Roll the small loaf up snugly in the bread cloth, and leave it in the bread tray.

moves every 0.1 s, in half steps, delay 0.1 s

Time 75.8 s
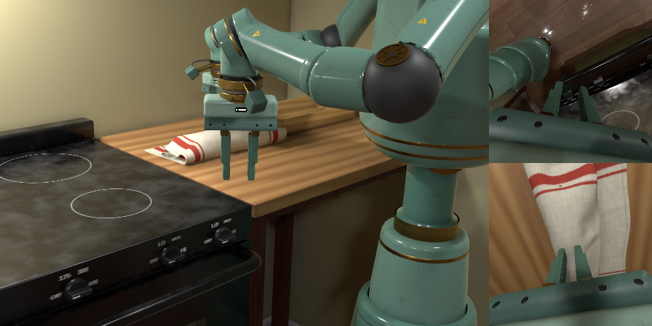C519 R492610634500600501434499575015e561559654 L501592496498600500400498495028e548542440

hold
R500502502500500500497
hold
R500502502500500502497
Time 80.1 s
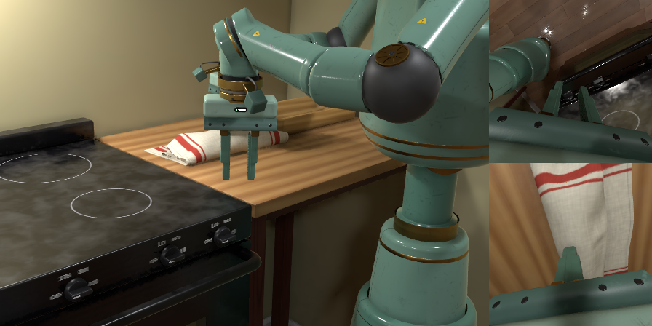C519 R495610631495600507434491574000e564560654 L500592496498600500400498495028e548542440

R505502495
R505502495502500502500
R505502495502500502500
R503502495
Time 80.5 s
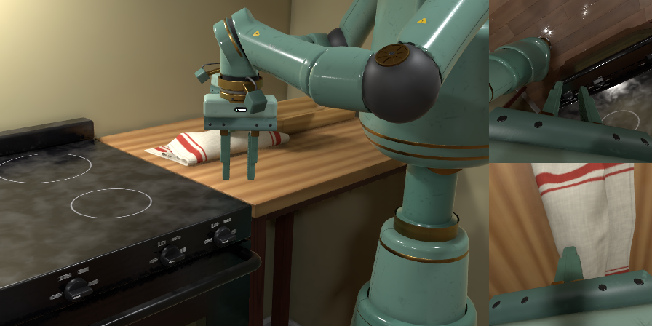C519 R496611630494599509434489574000e565560654 L500592496498600500400498495028e548542440

R502502498500500502500
hold
hold
hold
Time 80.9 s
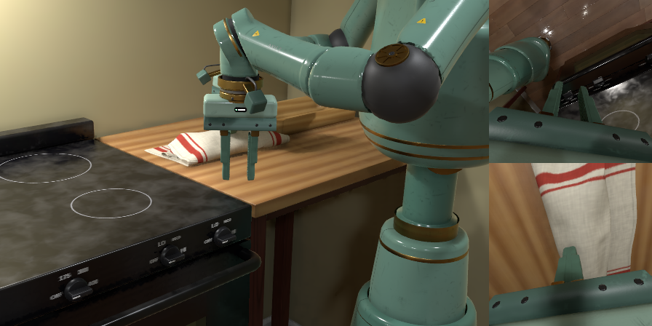C519 R496611629493599509434488574000e566561654 L500592496498600500400498495028e548542440

R498496500500500500514
R498494502500500500508
R498490502502500502497
R498486502503500504504
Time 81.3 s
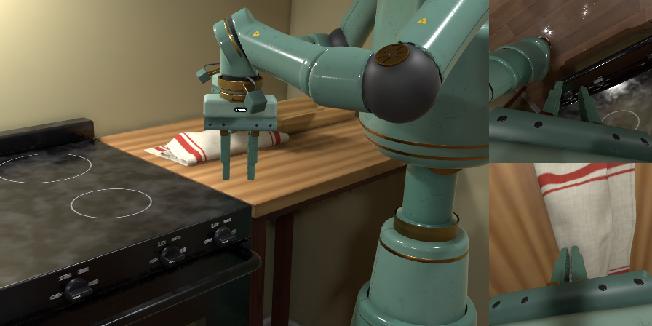C519 R496611629493599509434488574006e565561654 L500592496498600500400498495028e548542440

R498484502
R497488505502500502503
R493492507503500504500
R490496512503500504504
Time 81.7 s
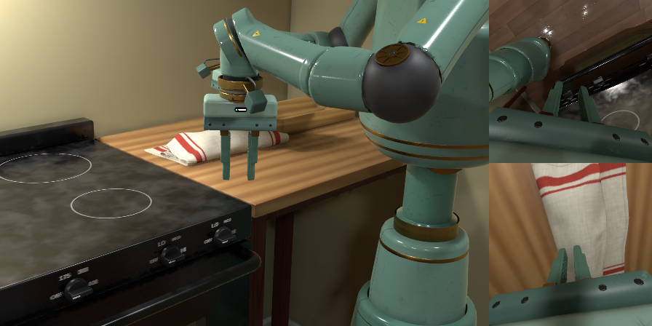C519 R495608630491599511434485574013e565560655 L500592496498600500400498495028e548542440

R487496517
R485496519502500502503
R485498519502500502500
R485500519502500502500
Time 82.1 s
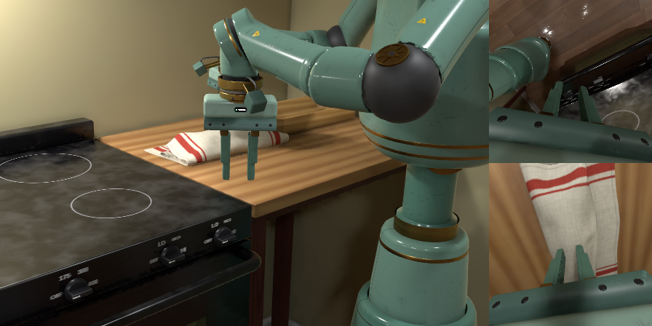C519 R492607634489599513434483573020e564559655 L500592496498600500400498495028e548542440

R487504517
R488506514
R492510512
R495510507
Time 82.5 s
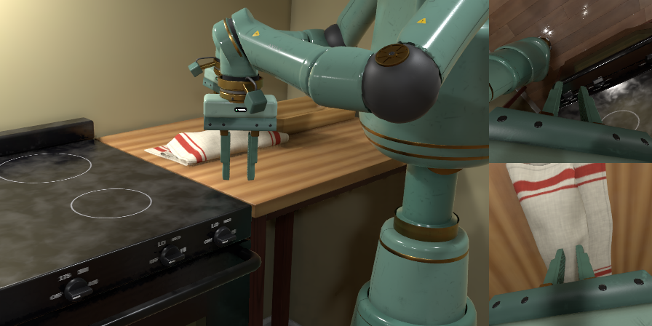C519 R489608637489598514434482573020e563558656 L500592496498600500400498495028e548542440

hold
R498500500
hold
hold
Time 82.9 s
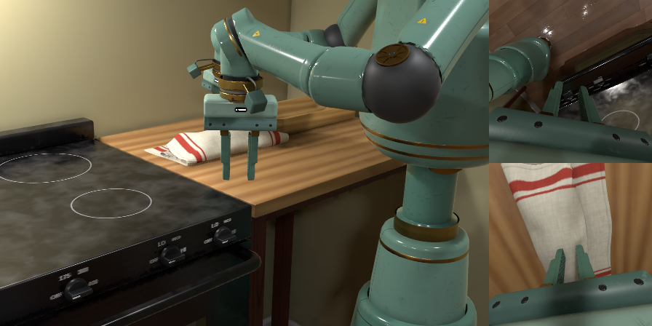C519 R489609638488598514434482573020e563558655 L500592496498600500400498495028e548542440

hold
hold
hold
R500502500
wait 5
R502500500
R504502499
R504502497
R505502495
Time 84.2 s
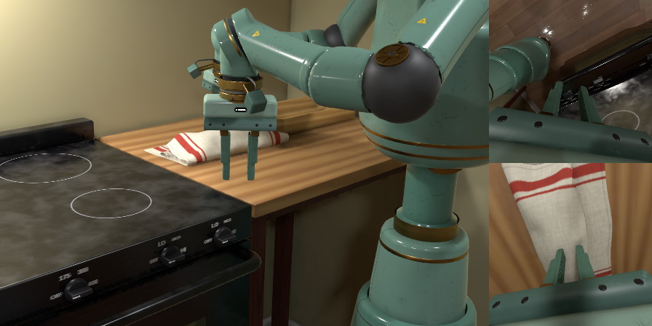C519 R489609637488598514435482573020e563558655 L500592496498600500400498495028e548542440

R505504495
R505502495
R505504495
R505504495
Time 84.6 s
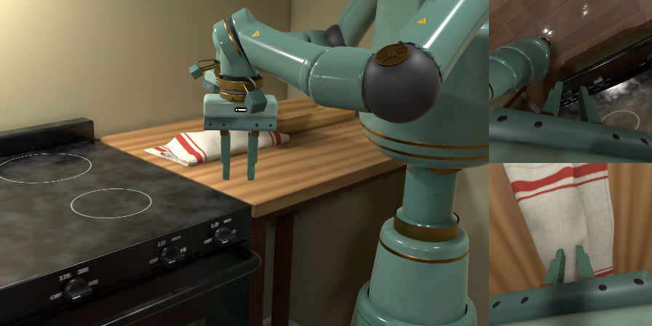C519 R490609636488598514434482573020e563559655 L500592496498600500400498495028e548542440

R507504495
R507504495
R505502495
R503504495
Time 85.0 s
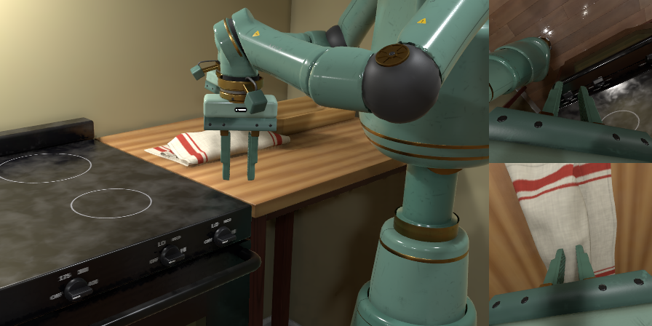C519 R491610635488598514435482573020e564559655 L500592496498600500400498495028e548542440

R503504495
R505504493
R505502493
R505502495
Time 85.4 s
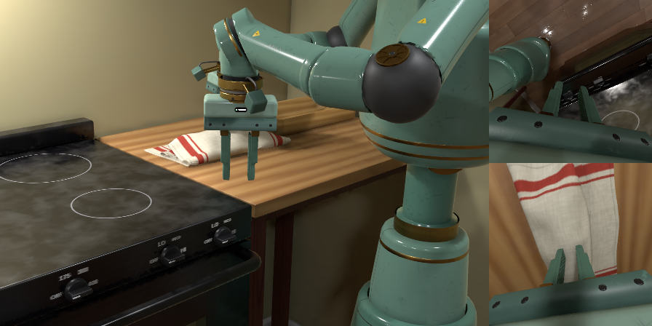C519 R492610634488598514435482573020e564559655 L500592496498600500400498495028e548542440

R506500497
R505500495
R505502495
R505502495
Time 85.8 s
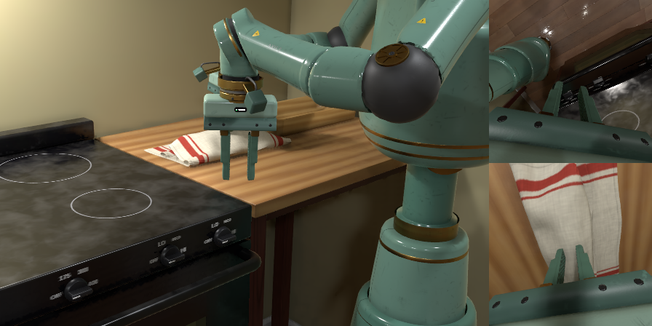C519 R492610633488598514435482573020e565560655 L500592496498600500400498495028e548542440

R505502495
R505504495
R507504495
R507504495
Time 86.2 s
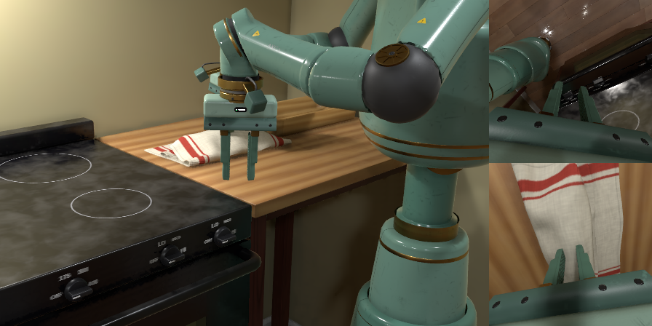C519 R493610632488598514435482573020e565560655 L500592496498600500400498495028e548542440

R505504495
R505504495
R505504495
R505502495
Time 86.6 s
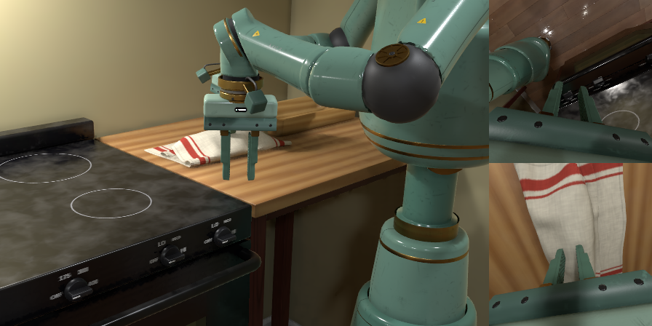C519 R494611631488598514435482573020e566560655 L500592496498600500400498495028e548542440

R505502495
R505504495
R507504495
R505504495
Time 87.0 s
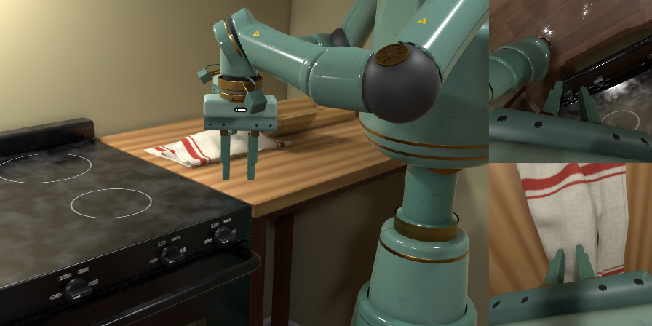C519 R495611630488598514435482573020e566560654 L500592496498600500400498495028e548542440

R505504495
R505504495
R505504495
R505504495
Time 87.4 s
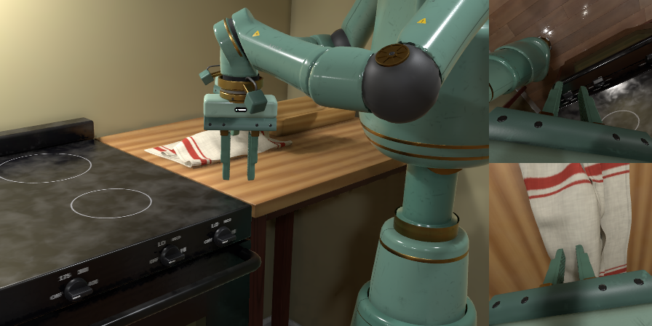C519 R496611629488598514435482573020e567561654 L500592496498600500400498495028e548542440

R506504497
R506506497
R505506495
R505506495
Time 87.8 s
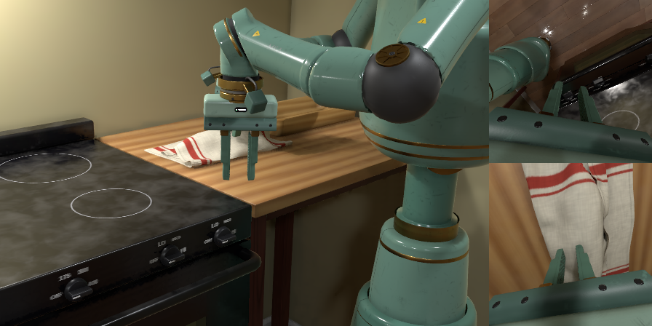C519 R497612628488598514435482573020e567561654 L500592496498600500400498495028e548542440

R503506495
R505506495
R505506495
hold
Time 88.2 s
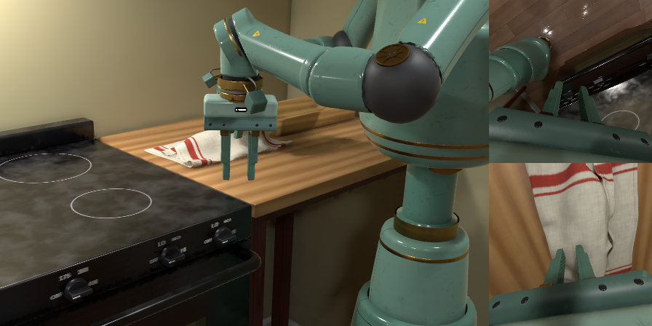C519 R498613627488598514434482573020e568562654 L500592496498600500400498495028e548542440

R500502500
hold
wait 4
R500500500500500500510
R500496500
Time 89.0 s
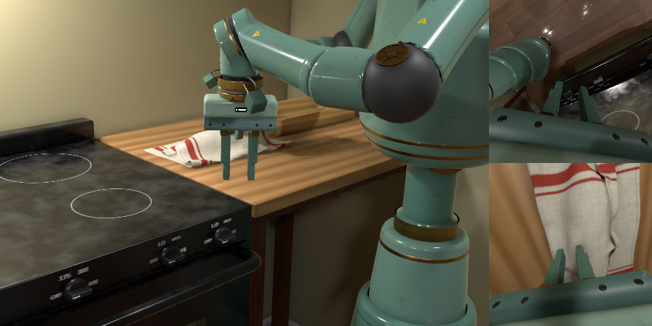C519 R498613627488598514434482573020e568562653 L500592496498600500400498495028e548542440

R500492502498500500511
R500486502496500499500
R502482502495500497510
R500482502495500497500
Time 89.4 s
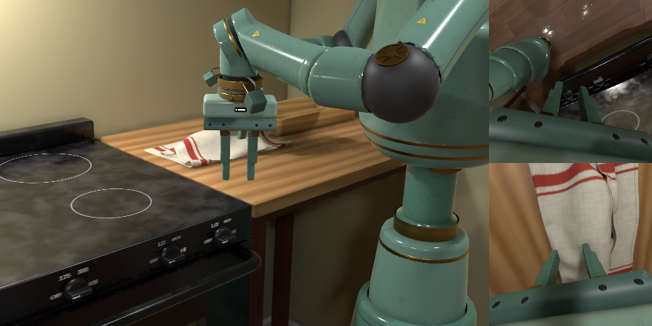C519 R498611627489599512434483574040e568561654 L500592496498600500400498495028e548542440

R500484502495500497510
R497490505495500495500
R493496509495500495511
R490498514493500493500
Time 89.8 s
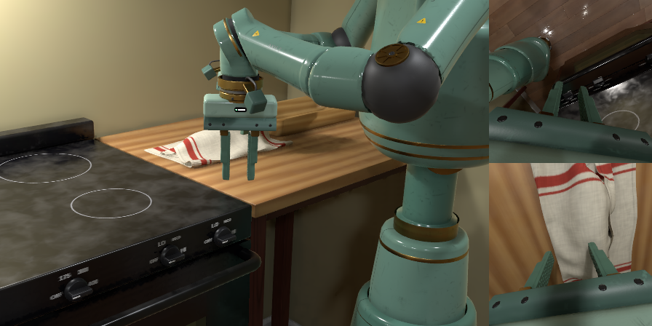C519 R498608628492599509434488574060e567560655 L500592496498600500400498495028e548542440

R487498518493500493510
R484498523493500493500
R482498523493500493511
R485498521493500495500
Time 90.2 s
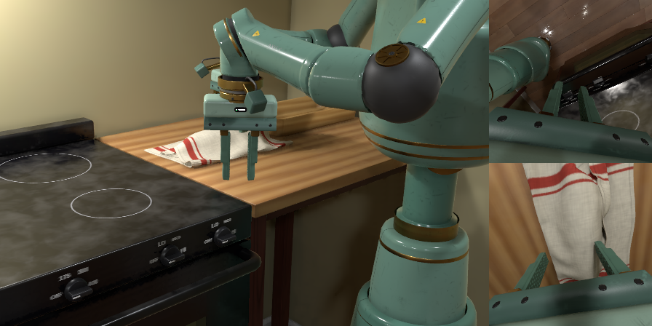C519 R496608631497600504433495574081e564558656 L500592496498600500400498495028e548542440

R491500518
R496506513
R497514509
R499522504
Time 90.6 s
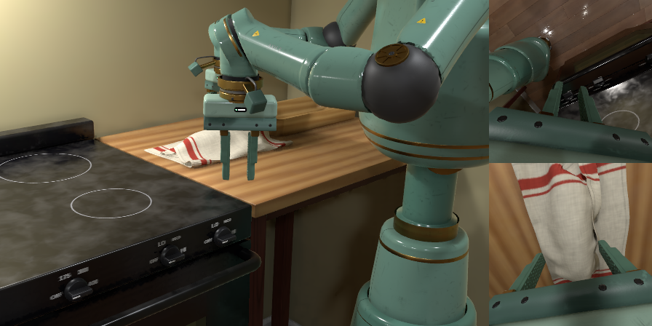C519 R493609635499600501433499575092e562557657 L500592496498600500400498495028e548542440

R498528502
R498526500500500500500
R499522496
R499520496
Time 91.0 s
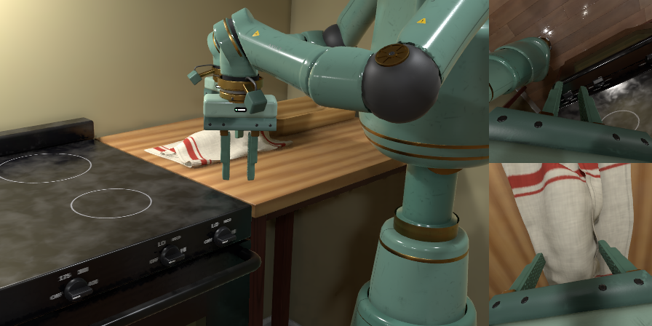C519 R493614636499600501433499575092e563559655 L500592496498600500400498495028e548542440

R500522500
R500522500e504510487
R502520500
R502518500
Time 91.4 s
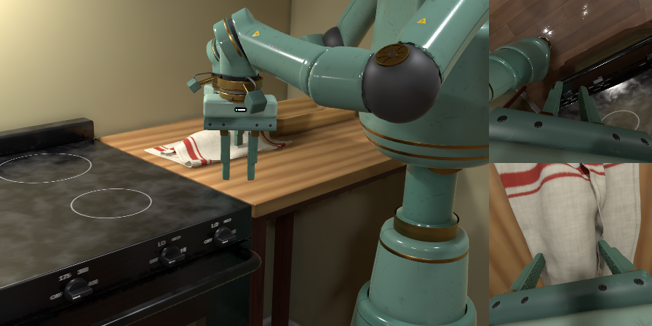C519 R492619635499600501433499575092e563560653 L500592496498600500400498495028e548542440

R500516502
R500512500
R500508498
hold
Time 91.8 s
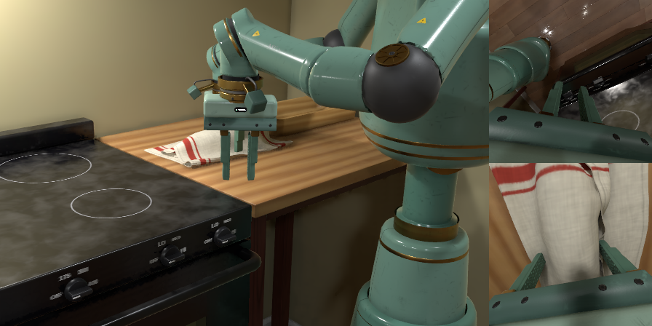C519 R493622635499600501433499575092e563561652 L500592496498600500400498495028e548542440

hold
hold
R500496502500500500497
R499494504500500500496
R497496507500500500497
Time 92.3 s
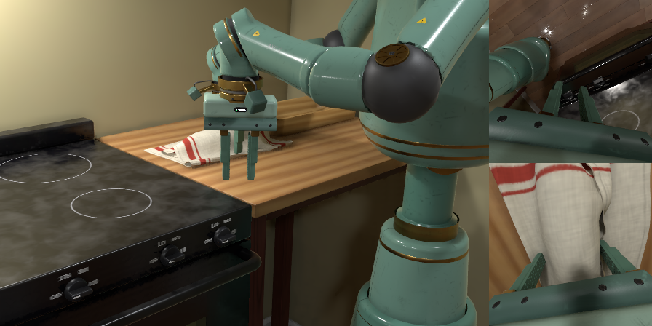C519 R493623635499600501433499575089e563561652 L500592496498600500400498495028e548542440

R497500507
R499500504500500500497
hold
R500498502500500500497
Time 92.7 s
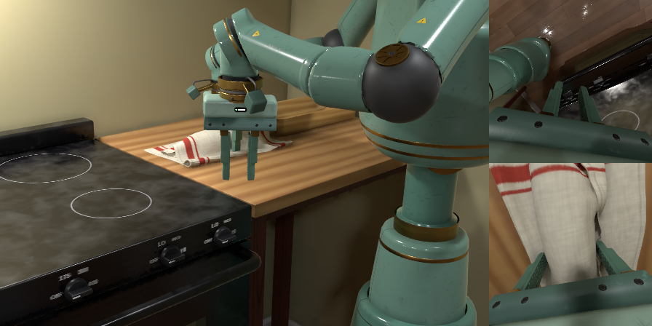C519 R492622636499600501433499575083e563561652 L500592496498600500400498495028e548542440

hold
R500500500500500500497
hold
R500500500500500500497
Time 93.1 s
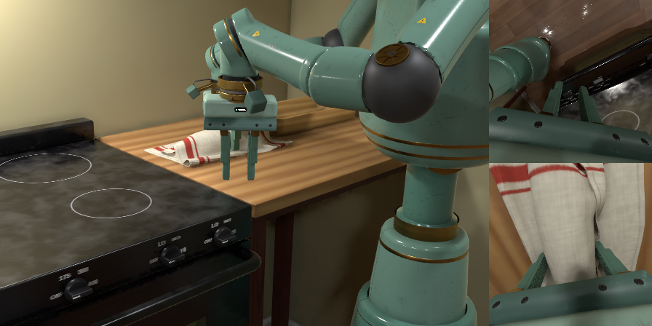C519 R492622637499600501433499575077e563561652 L500592496498600500400498495028e548542440

hold
R502498500500500500497
hold
hold
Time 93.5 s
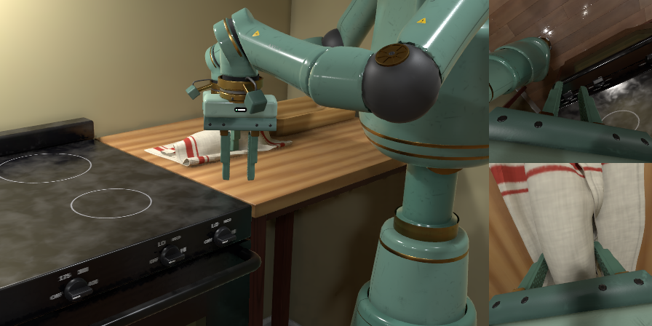C519 R492622636499600501433499575073e563561652 L500592496498600500400498495028e548542440

R500500500
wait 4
R500496500
R500494500
R502490500
R504486499
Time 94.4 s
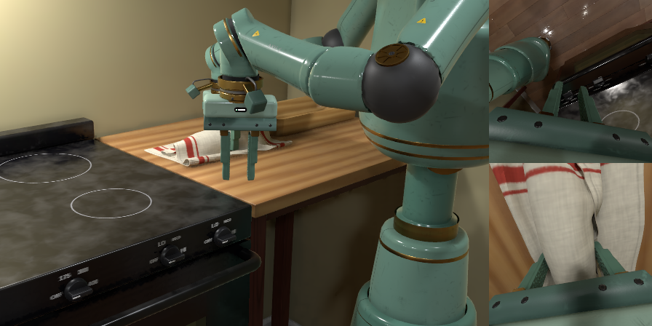C519 R492622636499600501433499575073e563561652 L500592496498600500400498495028e548542440

R504482499
R504478497
R504480497
R505482495
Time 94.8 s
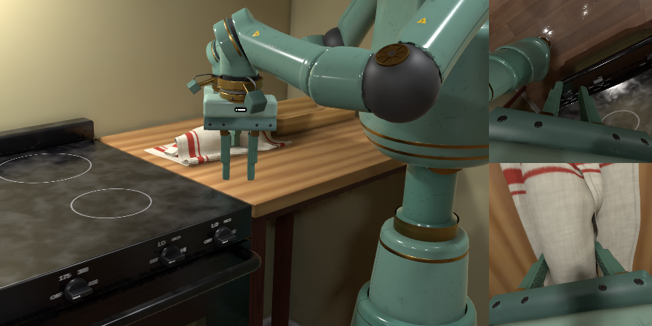C519 R492619636499600501433499575073e563560653 L500592496498600500400498495028e548542440

R507484493
R508486490
R510488488
R514486485
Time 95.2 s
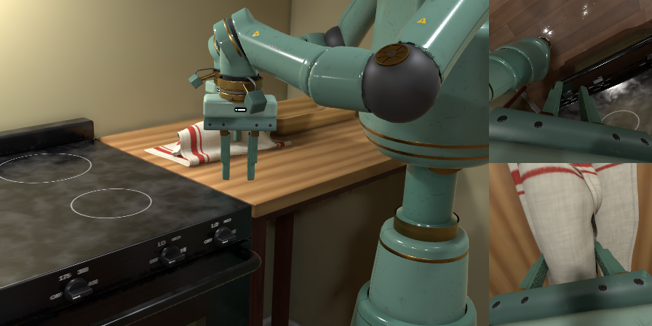C519 R494615635499600501433499575073e564559654 L500592496498600500400498495028e548542440

R517488483
R521490480
R523490478
R524490476
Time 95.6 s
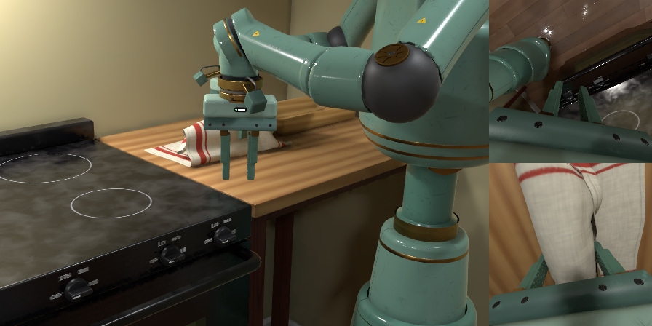C519 R497613631499600501433499575073e565559655 L500592496498600500400498495028e548542440

R522494474e511508494
R520496476
R518498477
R518498477
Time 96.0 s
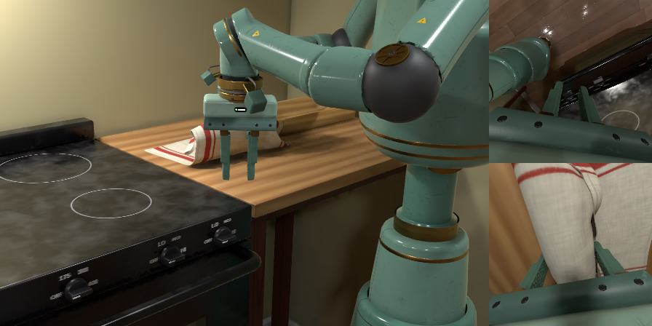C519 R502612626499600501433499575073e568561655 L500592496498600500400498495028e548542440

R520500476
R522502476
R522504476
R520504476
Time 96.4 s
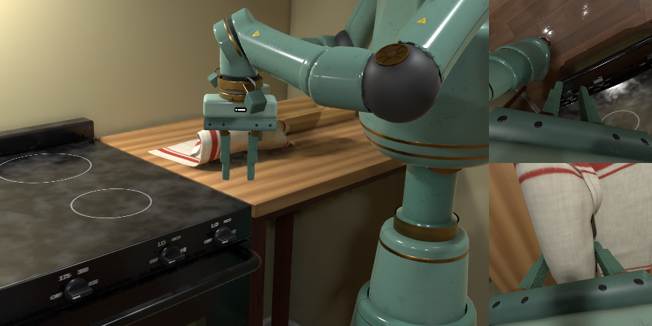C519 R506612621499600501433499575073e570562654 L500592496498600500400498495028e548542440

R522504476
R522504474
R522504476
R523504478
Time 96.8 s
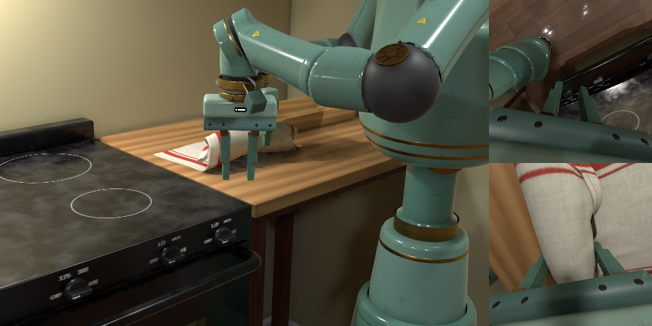C519 R510613616499600501433499575073e572563653 L500592496498600500400498495028e548542440

R523504478
R521504478
R519504479e510510488
R515504481e510512486
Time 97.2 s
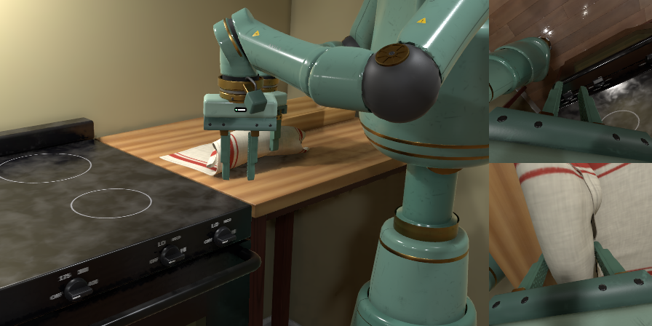C519 R515614611499600501433499575073e574564652 L500592496498600500400498495028e548542440

R515504481e508508490
R518504485
R518506485
R516508485
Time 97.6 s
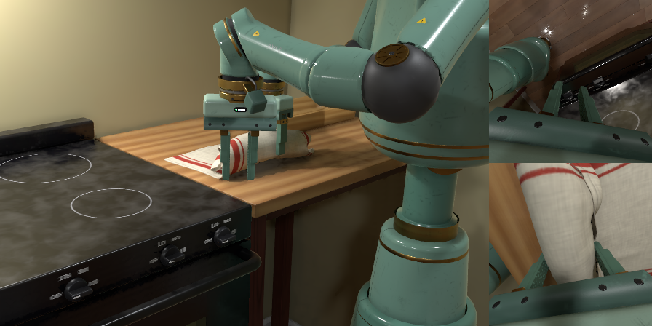C519 R518616607499600501433499575073e576566650 L500592496498600500400498495028e548542440

R513510483
R513512483
R513514483
R514512485
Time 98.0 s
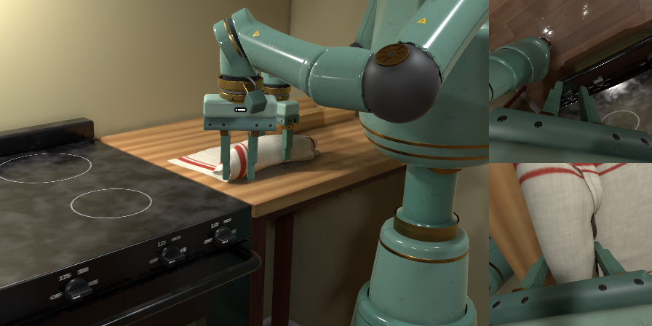C519 R521618604499600501433499575073e578567648 L500592496498600500400498495028e548542440

R512510488
R510510488
R508508490
R509508492
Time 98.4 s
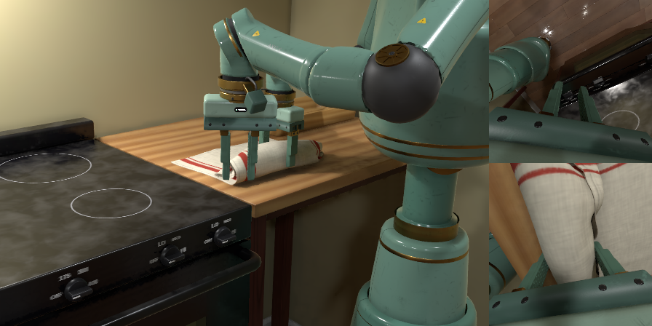C519 R523621601499600501433499575073e579568646 L500592496498600500400498495028e548542440

R507506495
hold
hold
hold
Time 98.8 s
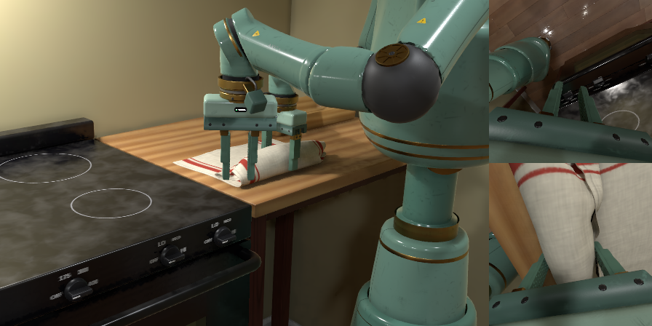C519 R525622600499600501433499575073e580569646 L500592496498600500400498495028e548542440

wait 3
R502500500500502500513 L498500500
R502500500500502500519 L496500503
R500500500500500500500 L495502505
L493504507500502500500
R500492500 L490506510
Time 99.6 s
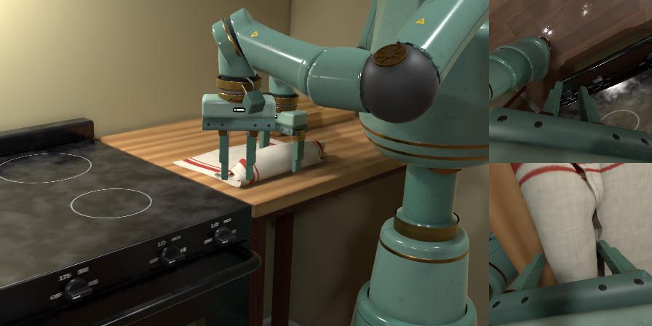C519 R525622600499600501434499575092e580569646 L500592496498600500400498495028e547542441

R500484500 L486506513500502500504
R500472500 L484506513
R500462498 L482506513500502500497
R500456498 L479506518
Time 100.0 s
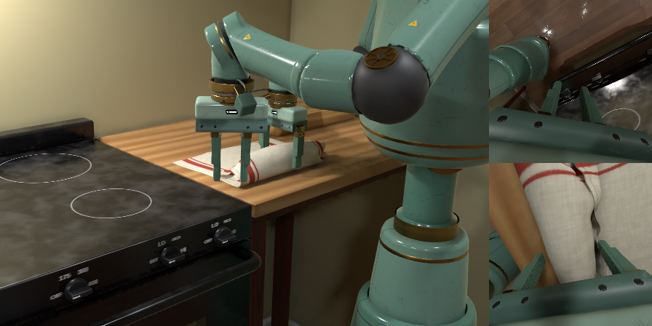C519 R525619600499600501434499575092e579569646 L497594498498600500400498497032e545543444

R498456500e486498500 L477508520500504500500
R496462503e486498500 L475508521
R499470504500500500493 L473508521500504502500
R496476511 L473510521
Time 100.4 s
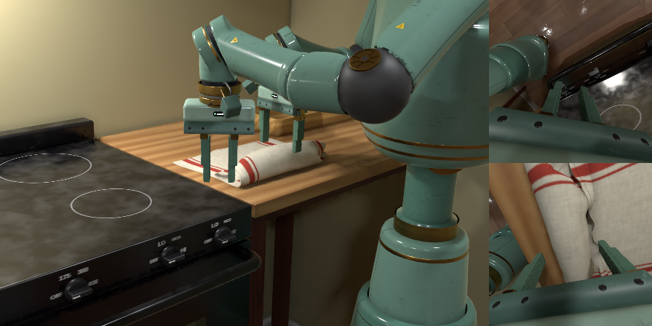C519 R524610600499600501434499575092e577568647 L492596503499600500400499499029e542544449

R494482521500500500492 L473510521500502500504
R492488534 L472510523500504500500
R489494544500500498492 L470512524500504502497
R488496549e510486523 L468510524500504502500
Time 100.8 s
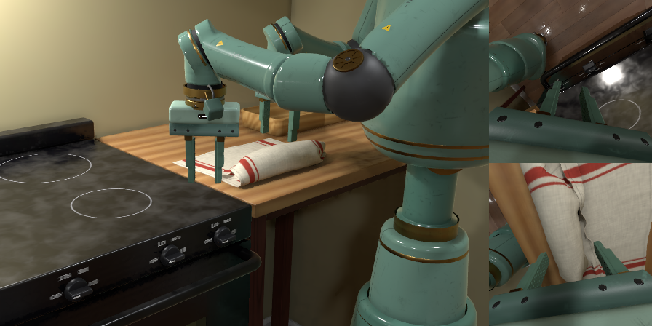C519 R523606604499600501434499575078e576565651 L486598507499600500400499502033e538545456

R488498551502500500495 L468508524
R488500549 L470508524500504500500
R486502551500500500495 L473510523
R484506551 L473508523500504502500
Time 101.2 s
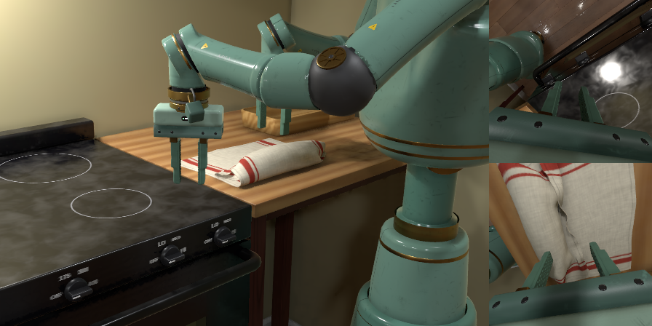C519 R520606614500600501434499575065e577562656 L479600512499600500400499504030e534546464

R485508553500500500494e515492514 L473508521500504502505
R487510555 L475508521
R487510555502500502495 L477508520500502502497
R487510553 L477504518
